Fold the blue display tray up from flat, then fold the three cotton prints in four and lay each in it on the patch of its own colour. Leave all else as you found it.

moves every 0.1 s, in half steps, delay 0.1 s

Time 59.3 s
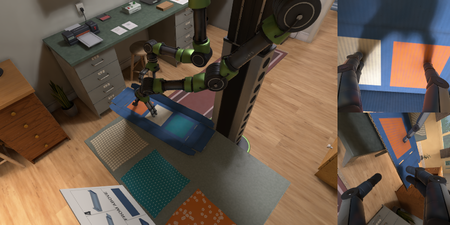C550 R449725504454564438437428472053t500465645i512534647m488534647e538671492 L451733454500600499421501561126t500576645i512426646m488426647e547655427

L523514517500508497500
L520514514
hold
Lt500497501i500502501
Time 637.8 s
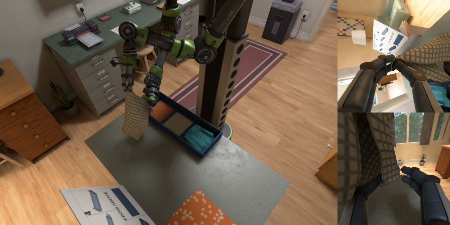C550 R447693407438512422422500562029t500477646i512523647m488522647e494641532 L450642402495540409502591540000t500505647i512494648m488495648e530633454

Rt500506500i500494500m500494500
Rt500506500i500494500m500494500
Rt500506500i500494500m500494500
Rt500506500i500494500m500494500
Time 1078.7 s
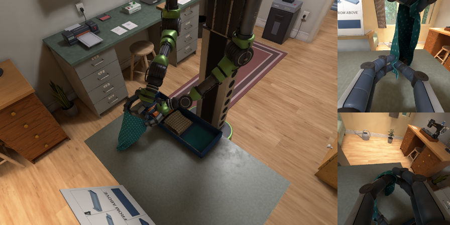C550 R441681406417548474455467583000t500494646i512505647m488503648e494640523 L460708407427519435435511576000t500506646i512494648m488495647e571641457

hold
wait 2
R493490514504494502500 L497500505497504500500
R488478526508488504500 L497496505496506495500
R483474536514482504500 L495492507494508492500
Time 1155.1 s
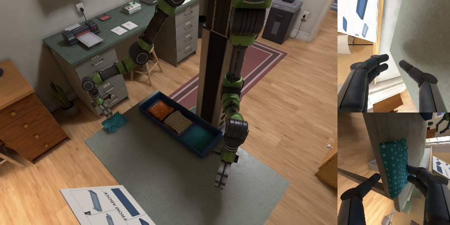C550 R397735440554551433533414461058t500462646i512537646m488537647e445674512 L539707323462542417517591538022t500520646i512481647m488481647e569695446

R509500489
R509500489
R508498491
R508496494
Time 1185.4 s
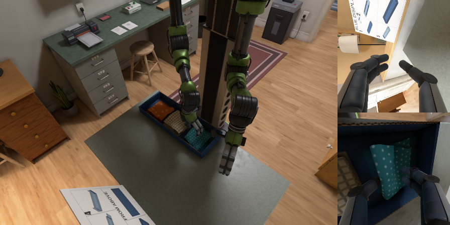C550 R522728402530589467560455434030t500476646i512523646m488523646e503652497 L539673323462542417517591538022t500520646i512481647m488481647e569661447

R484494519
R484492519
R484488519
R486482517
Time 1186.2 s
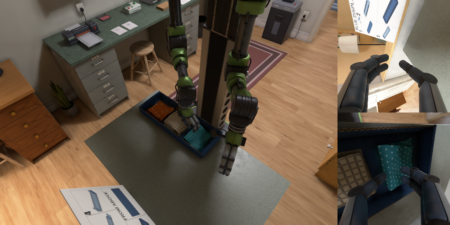C550 R518721406530589467560455434030t500476646i512523646m488523646e501654503 L539673323462542417517591538022t500520646i512481647m488481647e569661447

R495430507
R497426505
R498428504
R498448504
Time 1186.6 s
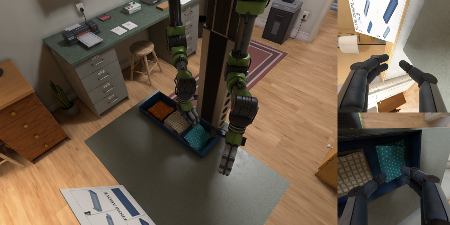C550 R518709406530589466560455434030t500476646i512523646m488523646e501655504 L539673323462542417517591538022t500520646i512481647m488481647e569661447

hold
hold
hold
R500500503
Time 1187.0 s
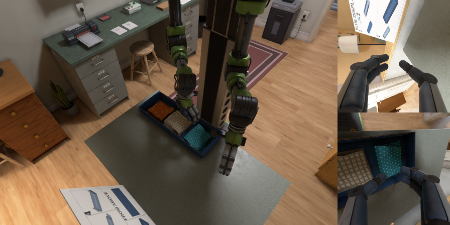C550 R518705406530589467560455434030t500476646i512523646m488523646e501655504 L539673323462542417517591538022t500520646i512481647m488481647e569661447

hold
R490492506495504497500t500491500i500509500m500508500 L500500503t500508500i500492500m500492500
R470476515488512492500t500483500i500517500m500517500 L504498502t500516500i500484500m500484500
R452462520481518487500t500476500i500524500m500524500 L508496501t500523500i500476500m500477500
R440454525477524485500t500474500i500527500m500527500 L508494501t500526500i500473500m500473500
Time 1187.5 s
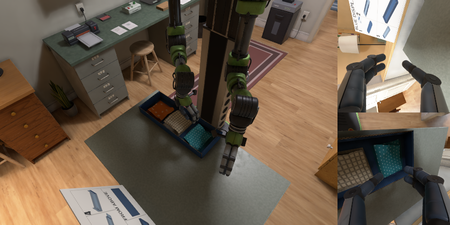C550 R515702407532586461555450433060t500461646i512537647m488537647e499656508 L540673323462542417517591538050t500534646i512467647m488467647e569661447

R435452526476526484500t500473500i500527500m500527500 L510494499t500527500i500472500m500472500
R435452526476526484500t500473500i500528500m500528500 L510494499t500526500i500476500m500472500
R437452525476524484500t500482500i500518500m500519500 L512496498t500524498i500473497m500477498
R437452525476524484500t500490499i500510499m500510499 L510496499t500527492i500472492m500473492
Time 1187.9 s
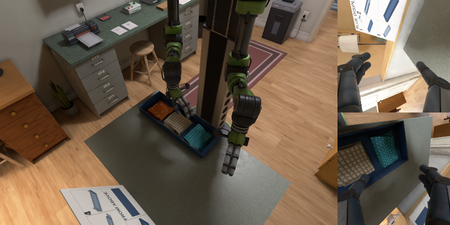C550 R505694411532577445541437434126t500428646i512571647m488572647e496659518 L542672322462542417517591538116t500567646i512434647m488433647e569661446

R437452527477526485500 L510496499t500528486i500471486m500472486
R432456531478528487500 L510494499t500528483i500473484m500471483
R427462541482530491500 L510494499t500519487
R421470549485534495500 L512494498
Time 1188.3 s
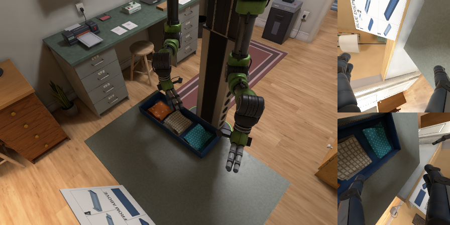C550 R494686415528568432526427437126t500425646i512574647m488574647e495661527 L544671321462542417517591538126t500600630i512401631m488401631e569661445

R415474554487536498500 L512496498
R412478557489538499500 L513496500
R410478558490536501500 L511496501i500499499
R410478561490538501500 L511496501
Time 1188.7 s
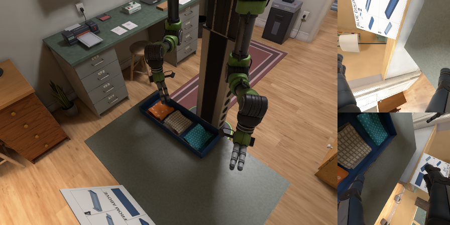C550 R481682423515563424513422439126t500425646i512574647m488574647e497662537 L546670321462542417517591538126t500603627i512398629m488398629e570661444

R410478561490538501500 L510496499
R410480561490538501500 L510496499
R410480558490538501500 L510496499
R410480558490538501500 L512496498
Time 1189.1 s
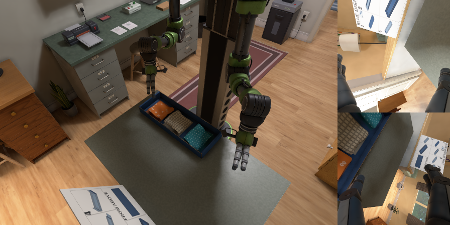C550 R466678432498558419501419442126t500425646i512574647m488574647e500662544 L548669320462542417517591538126t500603627i512398629m488398629e570661444

R410478558490538501500 L512494498
R410478558490538501500 L512494498
R410480558490538501500 L510494499
R410480558489538499500 L510496499
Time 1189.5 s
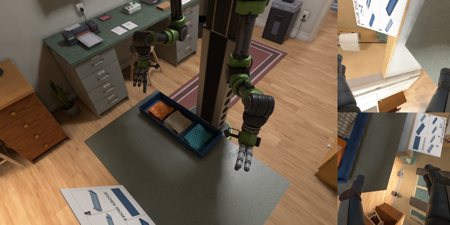C550 R452674441481554418489416447126t500425646i512574647m488574647e504661547 L550668319462542417517591538126t500603627i512398629m488398629e570661443

R410482561490538501500 L510496499
R413486564491538502500 L510496499
R415488570494538502500 L512494498
R416492574495538504500 L512494498
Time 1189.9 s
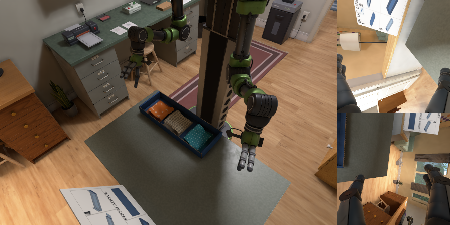C550 R438671450464549421479413455126t500425646i512574647m488574647e507661548 L552667318462542417517591538126t500603627i512398629m488398629e570660442

R416492574495538504500 L512494498
R416492574495538504500 L510496499
R416494574495538504500 L510496499
R417494576497538503500 L510496499
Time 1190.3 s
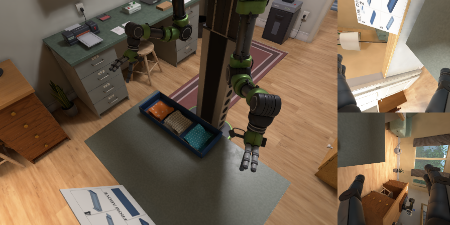C550 R423669463446546430472411464126t500425646i512574647m488574647e509661548 L554666318462542417517591538126t500603627i512398629m488398629e571660441

R417494576497538503500 L510496499
R417494576498538504500 L511494501
R416494574497538505500 L511494501
R416494574495538504500 L510494499
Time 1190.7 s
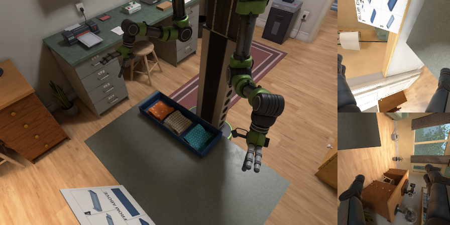C550 R411668474433544440467410471126t500425646i512574647m488574647e509661545 L556666317462542417517591538126t500603627i512398629m488398629e571660440

R430494562497532503500 L509496498
R454498542498522501500 L506498500
hold
R492502509
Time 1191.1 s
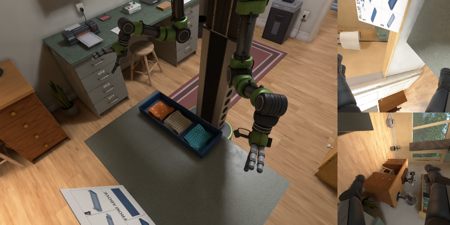C550 R402667481425542450465409477126t500425646i512574647m488574647e507661543 L557665316462542417517591538126t500603627i512398629m488398629e571660439

hold
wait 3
R497504503 L495500504
R497506503
hold
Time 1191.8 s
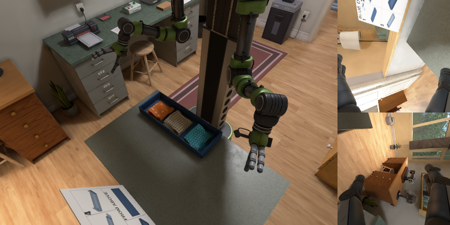C550 R402667481424542450465409477126t500425646i512574647m488574647e507661543 L557665317462542417517591538126t500603627i512398629m488398629e571660439

hold
hold
hold
hold
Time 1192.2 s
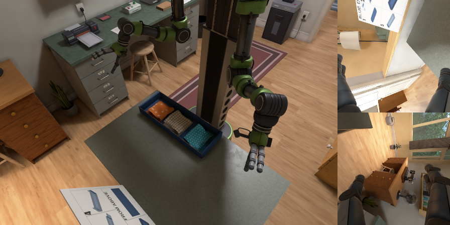C550 R402667481424542450465409477126t500425646i512574647m488574647e507661543 L557665317462542417517591538126t500603627i512398629m488398629e571660439

hold
hold
hold
hold
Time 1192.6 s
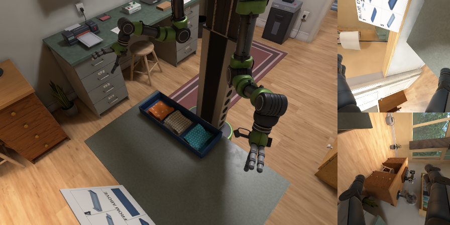C550 R402667481424542450465409477126t500425646i512574647m488574647e507661543 L557665317462542417517591538126t500603627i512398629m488398629e571660439

done
